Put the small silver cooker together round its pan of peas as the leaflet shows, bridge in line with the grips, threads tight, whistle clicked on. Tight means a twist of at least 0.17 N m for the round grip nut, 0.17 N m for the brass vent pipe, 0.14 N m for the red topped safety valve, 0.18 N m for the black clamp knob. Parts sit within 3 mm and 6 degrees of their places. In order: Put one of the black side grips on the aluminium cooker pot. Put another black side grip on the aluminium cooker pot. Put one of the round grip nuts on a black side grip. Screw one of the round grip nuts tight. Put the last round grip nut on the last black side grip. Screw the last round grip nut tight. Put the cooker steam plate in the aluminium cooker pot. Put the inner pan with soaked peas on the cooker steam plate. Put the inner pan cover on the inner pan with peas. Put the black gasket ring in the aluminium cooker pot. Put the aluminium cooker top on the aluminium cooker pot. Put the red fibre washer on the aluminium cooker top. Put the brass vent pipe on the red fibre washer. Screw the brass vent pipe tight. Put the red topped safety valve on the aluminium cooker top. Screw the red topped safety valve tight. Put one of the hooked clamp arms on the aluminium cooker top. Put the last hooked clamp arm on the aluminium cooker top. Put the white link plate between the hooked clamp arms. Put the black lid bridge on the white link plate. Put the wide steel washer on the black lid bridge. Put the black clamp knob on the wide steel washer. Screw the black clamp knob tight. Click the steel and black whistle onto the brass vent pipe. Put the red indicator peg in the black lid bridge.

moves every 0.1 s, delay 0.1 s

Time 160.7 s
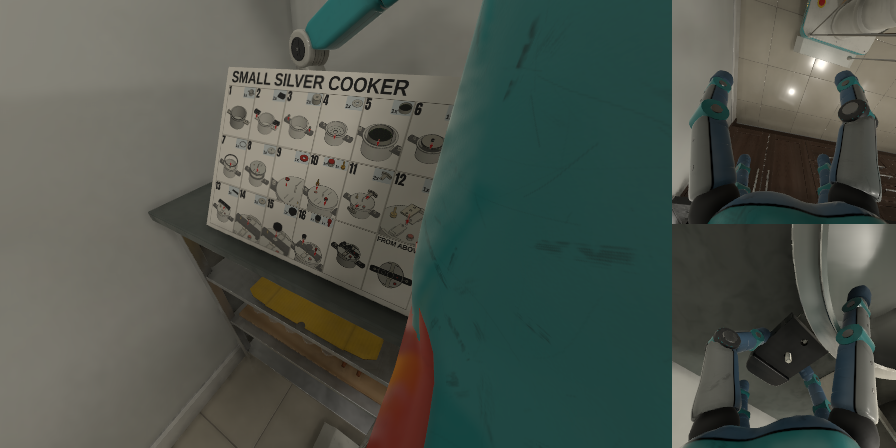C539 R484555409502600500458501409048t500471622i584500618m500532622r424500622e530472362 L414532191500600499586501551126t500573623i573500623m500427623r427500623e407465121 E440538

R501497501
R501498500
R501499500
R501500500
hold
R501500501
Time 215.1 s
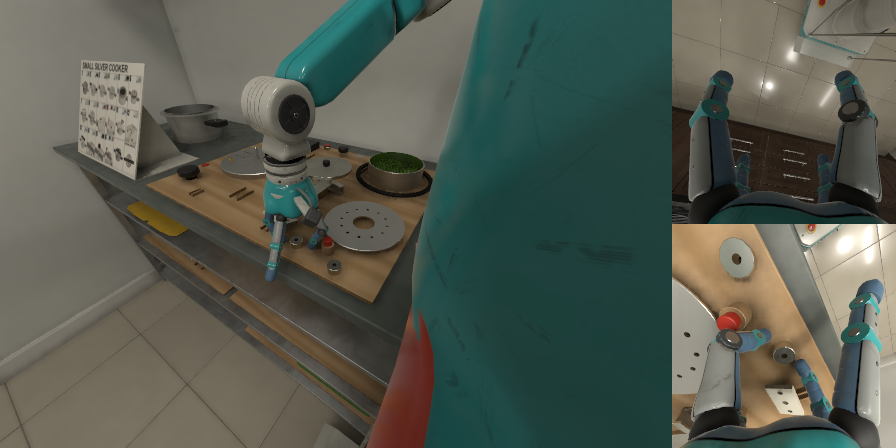C538 R481568324500600499404501528041t500473623i590500614m500527623r404500609e532477361 L416531190500600499586501551126t500573623i573500623m500427623r427500623e409464119 E440538

hold
hold
hold
Rt500504500i507500494m500495500
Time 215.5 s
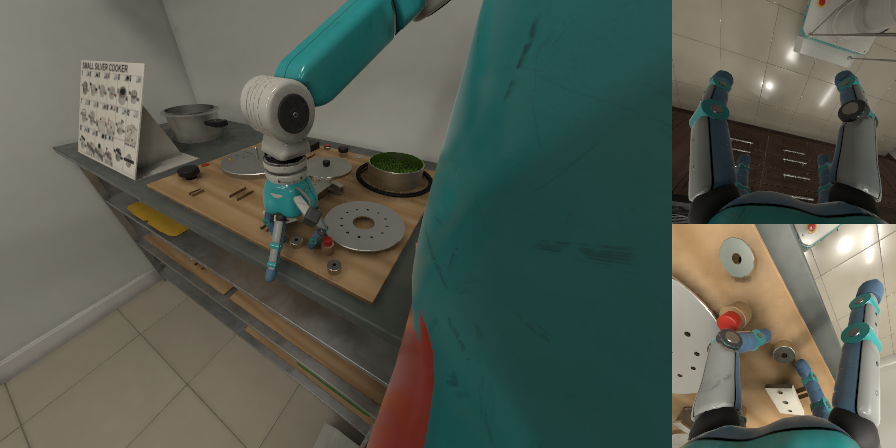C538 R481568324500600499404501528042t500473623i590500614m500528623r404500609e532477361 L416531190500600499586501551126t500573623i573500623m500427623r427500623e409464119 E440538

R501498500
Rt500504500i506500495m500494499
Rt500504500m500494499
Rt500504501m500495500
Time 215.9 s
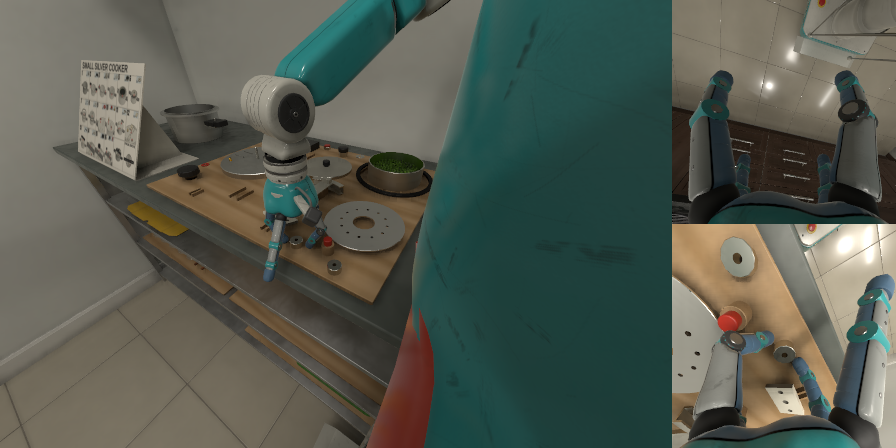C538 R481568324500600499404501528033t500477623i595500610m500523623r404500609e532477361 L416531190500600499586501551126t500573623i573500623m500427623r427500623e409464119 E440538

Rt500504500m500495500
Rt500505500m500496500
Rt500505500m500495500
Rt500505500m500495500
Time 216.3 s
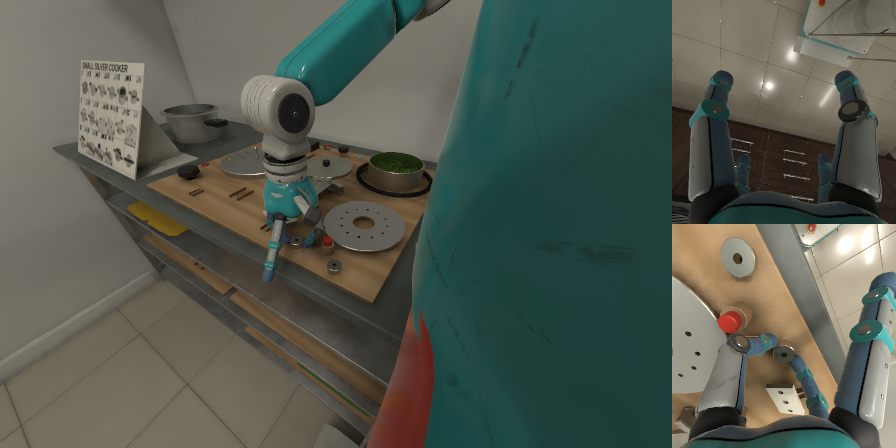C538 R482568324500600499404501528023t500482623i596500609m500518623r404500609e532477361 L416531190500600499586501551126t500573623i573500623m500427623r427500623e409464119 E440538

Rt500501500m500499500
Rt500506497i499500501m500491496
Rt500512493i497500503m500483490r503500502
Rt500516491i494500505m500477486r506500505
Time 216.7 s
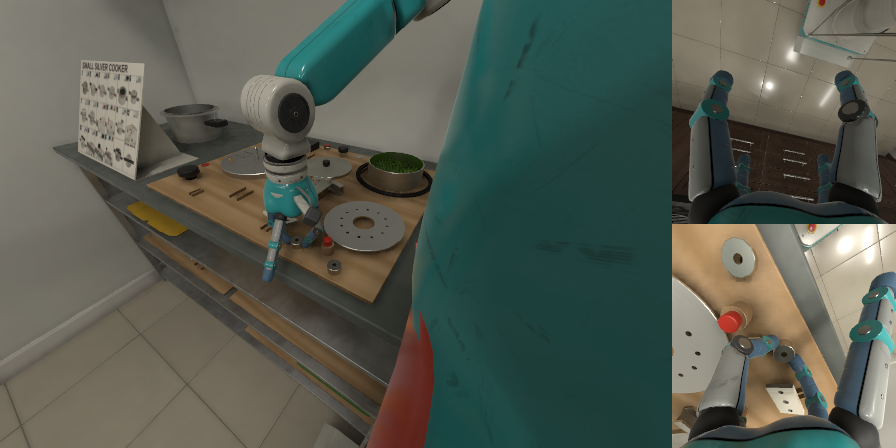C538 R481568324500600499404501528019t500484623i596500609m500516623r405500609e532477361 L416531190500600499586501551126t500573623i573500623m500427623r427500623e409464119 E440538

Ri493500505r507500506
Ri494500504r505500504
Ri495500504r504500503
Ri494500504
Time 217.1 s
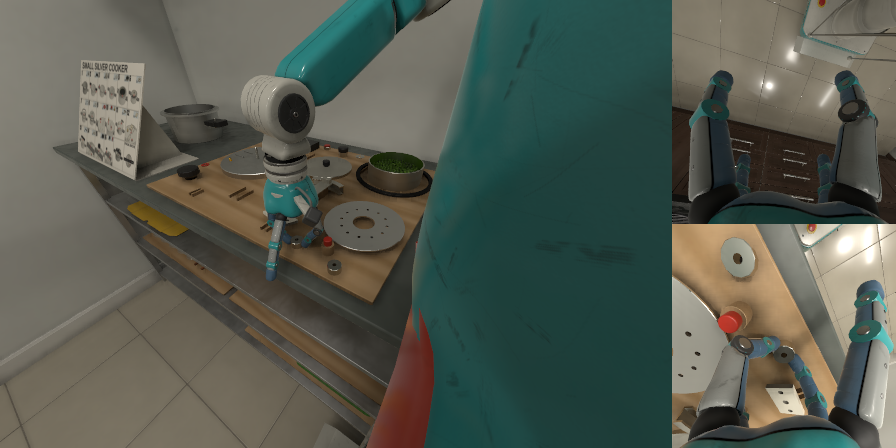C538 R482568324500600499404501528017t500485623i588500615m500515622r412500615e532477361 L416531190500600499586501551126t500573623i573500623m500427623r427500623e409464119 E440538

hold
hold
R500495499i495500503r501500501
R500492499
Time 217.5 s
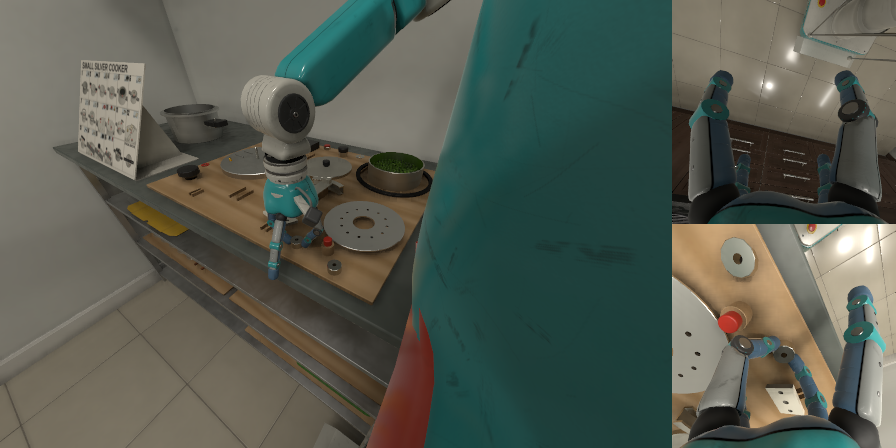C538 R481567324501600499404501528017t500485623i583500619m500515622r415500617e532477361 L416531190500600499586501551126t500573623i573500623m500427623r427500623e409464119 E440538

R500488499i495500502
R501485499
R500481500
R500480501i497500501
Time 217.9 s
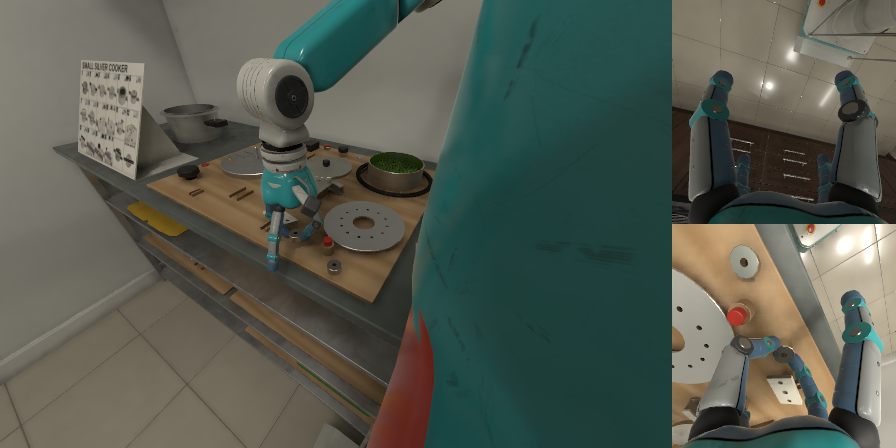C538 R481563324500600499404501528017t500485623i577500621m500515622r415500618e533474361 L416531190500600499586501551126t500573623i573500623m500427623r427500623e409464119 E440538

R500481500
R500484500
R501491500
hold
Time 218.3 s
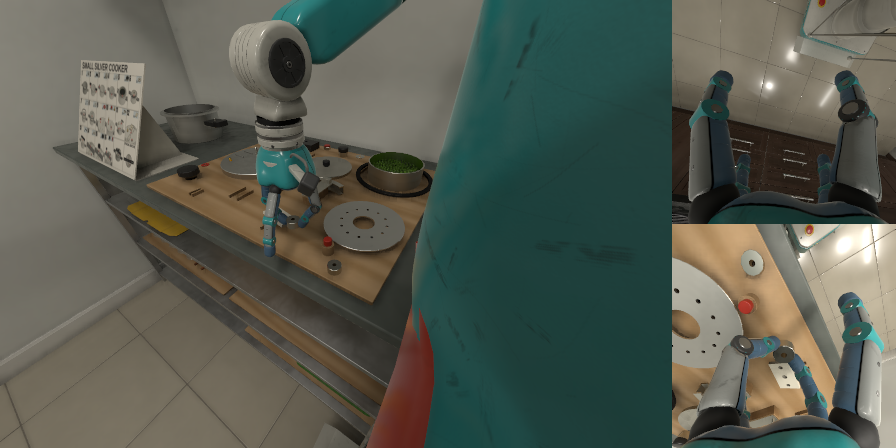C538 R481556324500600499404501528017t500485623i575500622m500515622r415500618e534470362 L416531190500600499586501551126t500573623i573500623m500427623r427500623e409464119 E440538

hold
hold
hold
R503491505500498500500
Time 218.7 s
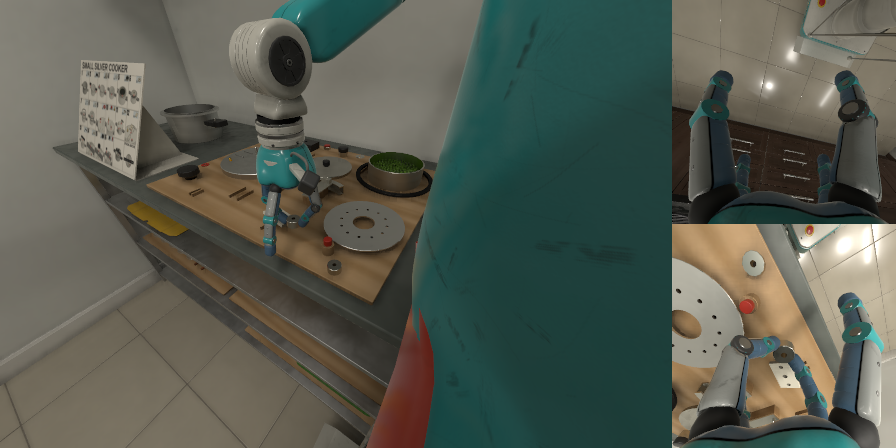C538 R481556324500600499404501528017t500485623i575500622m500515622r415500618e534470362 L416531190500600499586501551126t500573623i573500623m500427623r427500623e409464119 E440538

R505483511500495500500
R507474519500492500500
R509469526500489500500
R508471531500487500500
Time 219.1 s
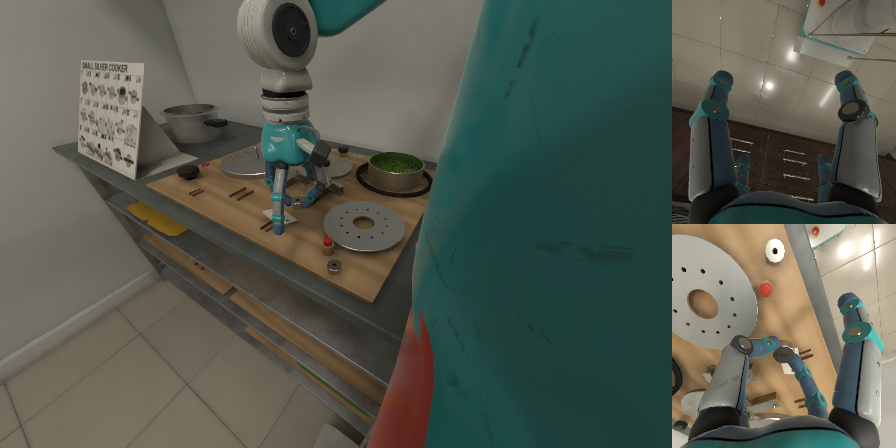C538 R484548330501600499402501519017t500485623i575500622m500515622r415500618e540465362 L416531190500600499586501551126t500573623i573500623m500427623r427500623e409464119 E440538

R507477533500485500500
R506483535500483500500
R505488536500483500500
R504492536500483500500
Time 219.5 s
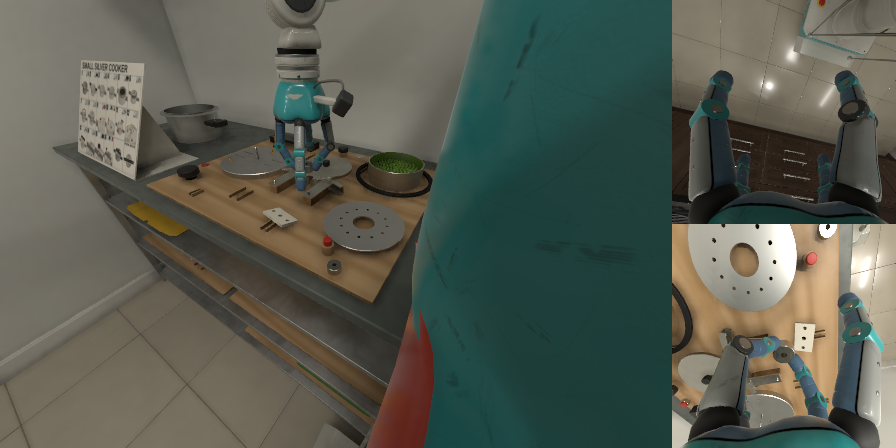C538 R486539347501600499400501493017t500485623i575500622m500515622r415500618e552457361 L416531190500600499586501551126t500573623i573500623m500427623r427500623e409464119 E440538

R503494536501483500500
R503495536501482500500
R503495536500482500500
R504495536500483500500e501497499
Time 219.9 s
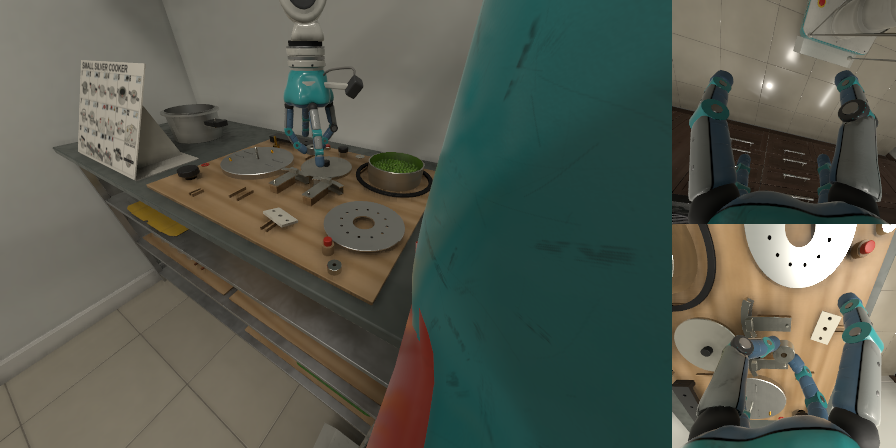C538 R487538361501600499405501470017t500485623i575500622m500515622r415500618e554456360 L416531190500600499586501551126t500573623i573500623m500427623r427500623e409464119 E440538

R504495536501483500500
R502494537501483500500
R501495538500483500500
R500496538500482500500
